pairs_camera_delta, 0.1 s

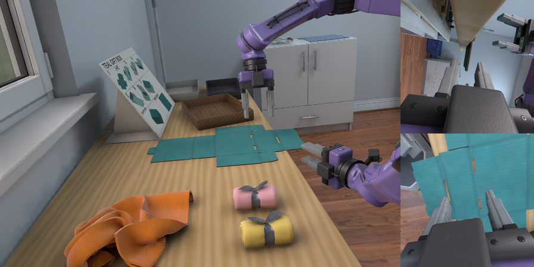R 170 -59 974, 9 99 10, -99 9 6, 60. L 287 53 889, -44 -27 85, -11 -93 -35, 30. Base. Camera 1172, -11 -93 -35

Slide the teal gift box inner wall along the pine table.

R: position x=+0 y=+0 z=+0 | L: position x=-5 y=-6 z=+13 rotation rx=+0.0 ry=+0.0 rz=-0.1 | base forward=+0 left=+0 turn_left=+0.0
